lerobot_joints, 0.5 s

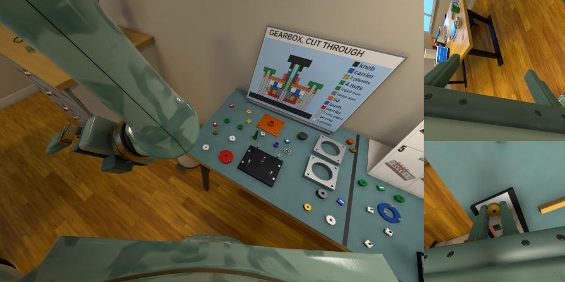R joints 70 123 -112 114 -106 47 -71, 125 -578 802, 1 0 -100, 74 -67 1, 20. L joints 152 -1 -134 138 156 -105 139, 290 242 1047, 3 85 -53, 20 -52 -83, 110. Torso joints 288. Base. Camera 157 3 1312, 56 3 -83, 5 -100 0
{"right_j1.pos": 70.0, "right_j2.pos": 123.1, "right_j3.pos": -112.2, "right_j4.pos": 114.4, "right_j5.pos": -106.1, "right_j6.pos": 46.8, "right_j7.pos": -70.6, "right_grip.pos": 18, "left_j1.pos": 152.0, "left_j2.pos": -0.5, "left_j3.pos": -134.1, "left_j4.pos": 137.8, "left_j5.pos": 156.4, "left_j6.pos": -105.0, "left_j7.pos": 139.4, "left_grip.pos": 100, "t1.pos": 288.3, "forward.pos": 0.0, "left.pos": 0.0, "turn_left.pos": 0.0}

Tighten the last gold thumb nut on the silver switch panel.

{"right_j1.pos": 78.6, "right_j2.pos": 125.5, "right_j3.pos": -115.4, "right_j4.pos": 114.6, "right_j5.pos": -110.3, "right_j6.pos": 53.2, "right_j7.pos": -11.3, "right_grip.pos": 13, "left_j1.pos": 152.4, "left_j2.pos": -0.4, "left_j3.pos": -134.0, "left_j4.pos": 137.9, "left_j5.pos": 156.6, "left_j6.pos": -105.2, "left_j7.pos": 139.3, "left_grip.pos": 100, "t1.pos": 287.0, "forward.pos": 0.1, "left.pos": 0.1, "turn_left.pos": 0.0}
